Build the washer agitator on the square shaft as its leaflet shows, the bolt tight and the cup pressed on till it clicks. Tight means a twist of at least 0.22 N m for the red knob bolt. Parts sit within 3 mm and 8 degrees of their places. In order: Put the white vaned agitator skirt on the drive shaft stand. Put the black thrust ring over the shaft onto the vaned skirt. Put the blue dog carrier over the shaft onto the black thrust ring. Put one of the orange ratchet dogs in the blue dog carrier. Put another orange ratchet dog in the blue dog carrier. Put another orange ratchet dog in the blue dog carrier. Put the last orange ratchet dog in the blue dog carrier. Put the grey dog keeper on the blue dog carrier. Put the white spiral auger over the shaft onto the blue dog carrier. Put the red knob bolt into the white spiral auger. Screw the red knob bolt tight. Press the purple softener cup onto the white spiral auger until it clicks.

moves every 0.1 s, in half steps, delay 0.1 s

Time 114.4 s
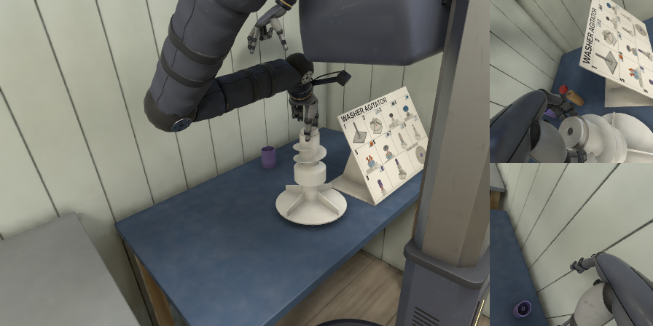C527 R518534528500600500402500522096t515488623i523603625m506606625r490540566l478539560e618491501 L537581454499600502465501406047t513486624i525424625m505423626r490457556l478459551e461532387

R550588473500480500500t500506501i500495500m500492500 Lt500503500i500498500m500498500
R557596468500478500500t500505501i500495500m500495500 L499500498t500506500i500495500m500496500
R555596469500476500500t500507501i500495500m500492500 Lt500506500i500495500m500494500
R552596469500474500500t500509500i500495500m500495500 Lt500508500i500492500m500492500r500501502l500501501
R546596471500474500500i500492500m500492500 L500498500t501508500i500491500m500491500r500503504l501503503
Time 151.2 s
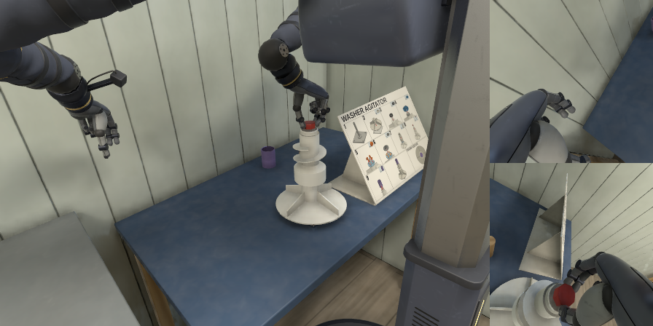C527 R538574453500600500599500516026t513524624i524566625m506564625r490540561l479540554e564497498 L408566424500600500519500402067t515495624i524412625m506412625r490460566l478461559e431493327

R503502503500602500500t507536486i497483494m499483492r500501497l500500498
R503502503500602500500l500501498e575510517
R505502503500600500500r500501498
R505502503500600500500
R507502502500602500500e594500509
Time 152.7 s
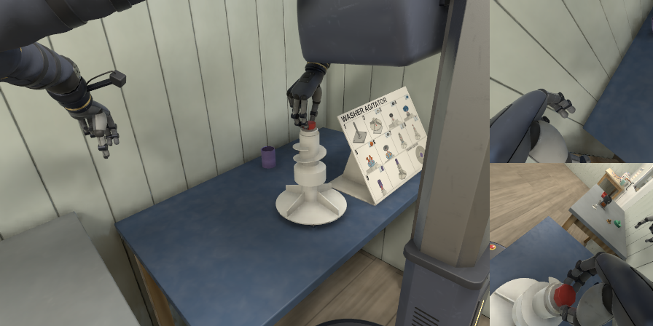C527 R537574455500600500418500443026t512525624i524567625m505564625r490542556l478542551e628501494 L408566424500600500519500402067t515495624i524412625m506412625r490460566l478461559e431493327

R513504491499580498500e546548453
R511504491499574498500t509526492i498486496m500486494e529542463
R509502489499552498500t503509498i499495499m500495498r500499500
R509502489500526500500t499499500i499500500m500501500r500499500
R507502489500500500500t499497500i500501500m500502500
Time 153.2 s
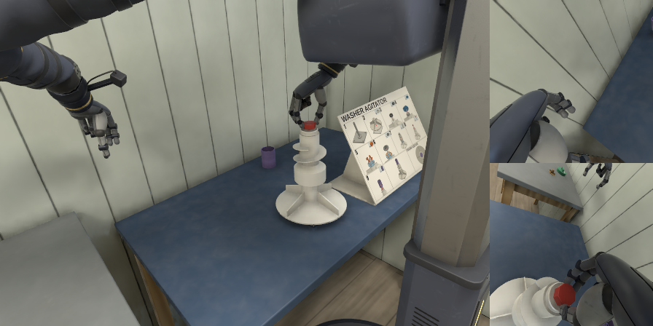C527 R537574455500600500400500499027t513526624i524569625m505565625r490543556l478542551e635510486 L408566424500600500519500402067t515495624i524412625m506412625r490460566l478461559e431493327

R505504490499478498500t500496500i500502500m500502500
R505504493500452497500t500495500i500503499m500502499
R505502496500430497500t502494500i500507500m501505499r500498503l500499504
R503500500500422500500t502496501i500506500m502504499r500498506l500499503
R501498502498420501500i500501500m502503499r500500505l501498506e459468535
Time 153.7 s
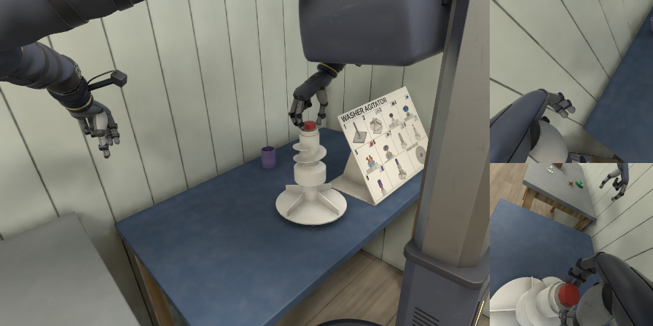C527 R538574454501600501410501456042t513519624i524576625m505574625r490540559l478541553e631504492 L408566424500600500519500402067t515495624i524412625m506412625r490460566l478461559e431493327

R500498500498418501500t501500501i500498500m501501500r500500503l500499503
R497498500500410500500t501501500r500500502l500500503
R499500498499402498500m500499500r500500502l500500502
R499498498499396498500m500499500r500500502
R499498498499394498500r500500502
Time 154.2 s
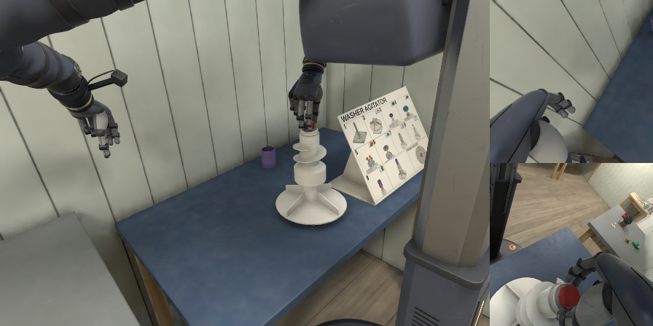C527 R538574454500600501473500404041t514519624i524574625m506575625r490541563l478540558e614504499 L408566424500600500519500402067t515495624i524412625m506412625r490460566l478461559e431493327

R500498500500394500500r500500502l501500501
R500500500500396500500r500500502e398508510
R500500500502396499500l501500501
R499500498502396499500e396496502
R499500498502394499500e398488498
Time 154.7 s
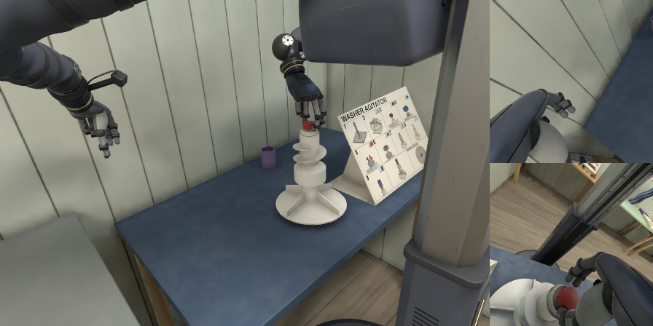C527 R538574454499600499563500422041t515519624i524574625m506575625r490541566l479539559e588505501 L408566424500600500519500402067t515495624i524412625m506412625r490460566l478461559e431494327

R500500500502394499500
R501500502502396499500e416488488
R500500500502396499500e419478488
R500500500503394500500e417460489
R500500500503396500500t500503500i500498500m500498500e415444486
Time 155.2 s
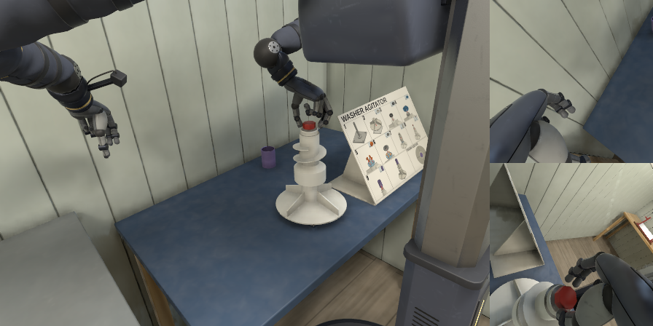C527 R538574454500600499600500508041t515519624i524574625m506575625r490541566l479539559e566500498 L408566424500600500519500402067t515495624i524412625m506412625r490460566l478461559e431494327

R500498500502396499500t500505500i500495500m500495500e425448483
R500498500500400500500
R502500499500432500500t500501500i500495500m500495500
R503500500500472500500t500498500i500495500m500495500
Ri499500500
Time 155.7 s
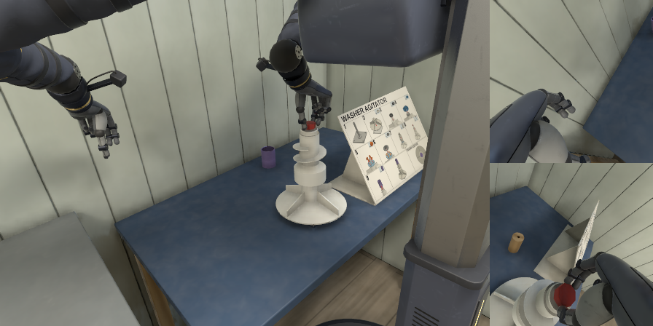C527 R538574454500600500572500569033t515522624i524570625m506569625r490541566l479539559e554491495 L408566424500600500519500402067t515495624i524412625m506412625r490460566l478461559e431494327

Ri500501500m500495500
R499500498500504500500m500495500
R499500498500536500500
R500500500500576500500t501510498i499495499m500496498e528512511
R500500500500600500500t502523494i498488497m499490495r500500497l500500498
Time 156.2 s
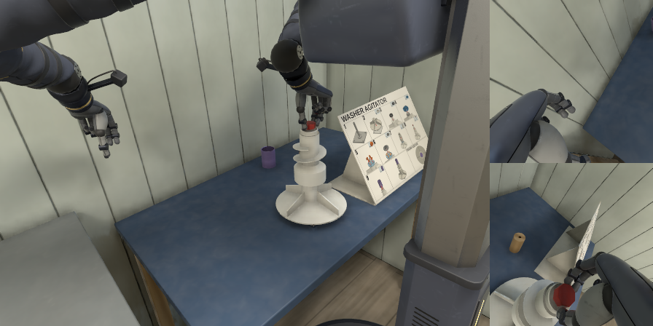C527 R538574454500600500583500556032t515520624i524570625m506564626r490541566l479539559e557493496 L408566424500600500519500402067t515495624i524412625m506412625r490460566l478461559e431494327

R498500501500604500500t504536488i498482495m499485493
R500500503500606500500t505537486i498483494m499484492r500500497l500500497
R503500503500606500500t507537486i498483494m499483492r500500497
R503500503500606500500l501501498e578508520
R505500503500606500500m500482492r500500497l501501498
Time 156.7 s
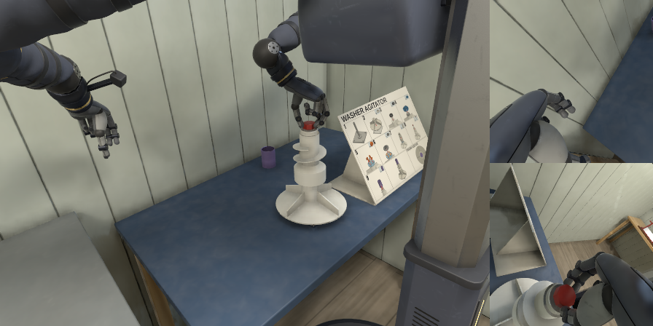C527 R537574453500600500594500465025t511524624i524565625m505563624r490540562l479540556e573497501 L408566424500600500519500402067t515495624i524412625m506412625r490460566l478461559e431494327

R505500503500606500500t510536486r500500497l501501498
R508502504500606500500e600502509
R510502505500606500500t512536486r500501497l500500498e605496506
R511502504500606500500e607494499
R511502504500606500500t513537486i497484495l500500498e608494492
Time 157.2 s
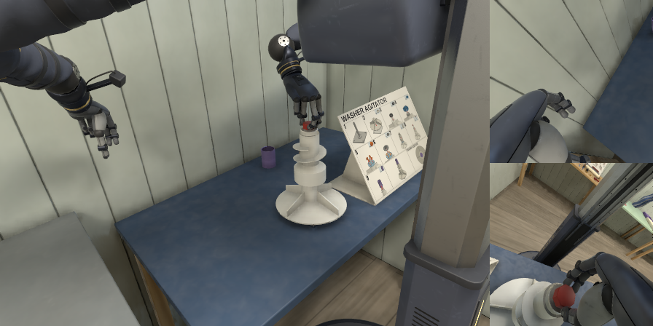C527 R536574453500600500514500401025t509525624i524565624m507563625r490541558l479541553e598498503 L408566424500600500519500402067t515495624i524412625m506412625r490460566l478461559e431494327

R513502502500606500500e605488487
R514502501502602499500t514536485i497483494r499501499l500501499
R514502498500596497500
R516502497499590498500e576506472
R516502494499586498500e577526464
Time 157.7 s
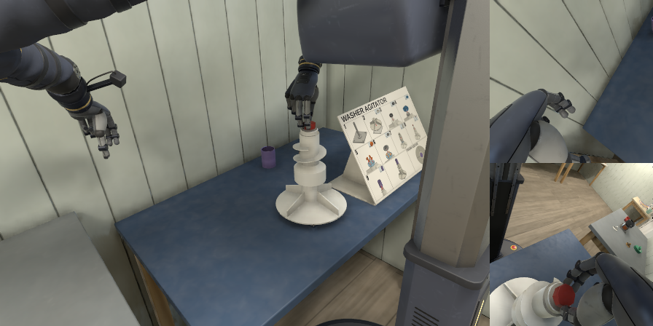C527 R536574455500600501437500422025t512525624i524566625m507563625r490542557l478541551e620496499 L408566424500600500519500402067t515495624i524412625m506412625r490460566l478461559e431494327

R516502491499582498500t513535485i496481493r500501499e569542454
R517504489499580498500e555544456
R515504487500580497500t506535486i497482494m499482491e539542462
R512502487500572497500t503524493i499487497m499488495
R511502485499548498500t499505499i500496499m500497499
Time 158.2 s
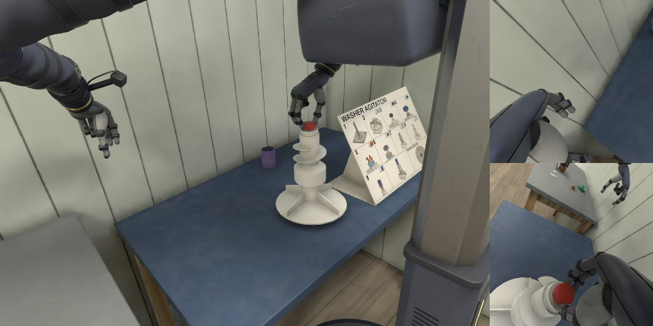C527 R537574456500600501401500485025t513526624i524568625m506564625r490543556l478542551e633507489 L408566425500600500519500402067t515495624i524412625m506412625r490460566l478461559e431493327

Rt501498500i500501500m500501500
R507502489499494498500t503496500i500502500m501501500
R507504489499472498500t503495500i500502500m501502500
R505504493500448497500t502494500i500504500m501504499r500499501l500500501
R503502495500430497500t501494501i499507500m500506499r500498504
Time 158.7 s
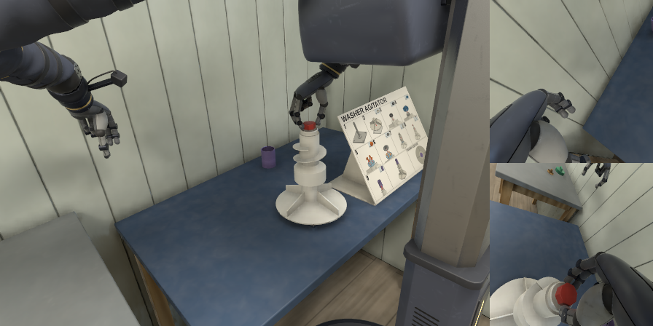C527 R538574454500600500401500487034t513523623i524572626m507571627r490543556l478542551e632505490 L408566424500600500519500402067t515495624i524412625m506412625r490460566l478461559e431493327

R502500499500422500500t501497501m500504498r500499503l501498505
R500498500498420501500i500501500r500499507l500499503e448456541
R500498500498418501500t501501500i500497500m500500499e434456543
R498498501500414500500i500497500m500499500l501498503
R497500500499410498500r500500502l501498503
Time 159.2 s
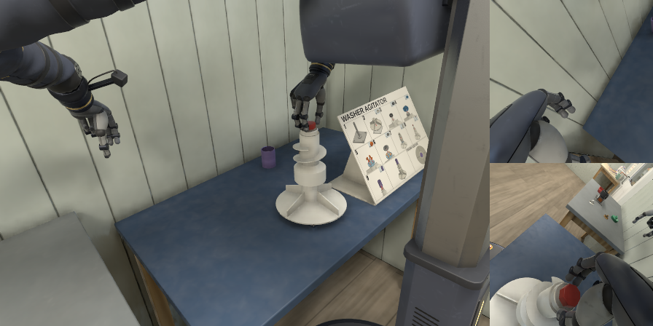C527 R538575454500600501434500425042t515519624i524575626m507576625r490541564l478540555e619496500 L409566424500600500519500402067t515495624i524412625m506412625r490460566l478461559e431493327

R499498498499404498500m500499501r500500502l501499504
R500498500500398500500l500500502
R500500500500396500500e401508513
R499500498499396498500
R499500498500398497500
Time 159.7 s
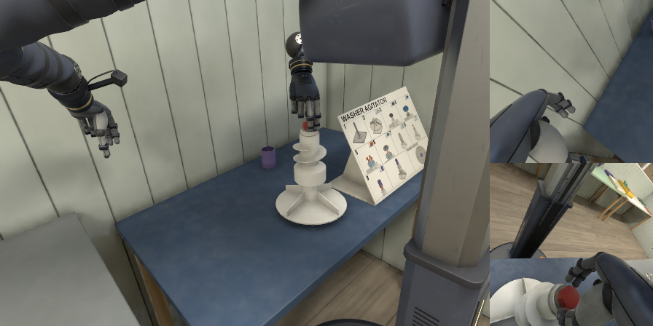C527 R538574454499600499527500404041t515519624i524574626m507574626r490541566l479539559e596499503 L408566424500600500519500402067t515495624i524412625m506412625r490460566l478461559e431494327

R500500500502398499500e400500496
R502500499503396500500
R502498499503396500500
R502500499502396499500e413490485
R500500500502396499500t500500501i500497500m500497500
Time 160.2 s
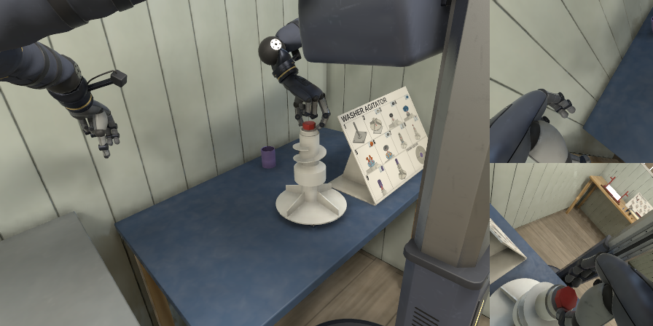C527 R538574454499600499594500466042t515518624i524574626m507574626r490541566l479539559e572498501 L408566424500600500519500402067t515495624i524412625m506412625r490460566l478461559e431494327

R500500500502398499500t500500501i500495500m500494500
R500500500503400500500t500501500i500495500
R500500500503432500500t500500499i500494500m500494500
R500498500500472500500i500494500m500494500
Ri500494500m500494500
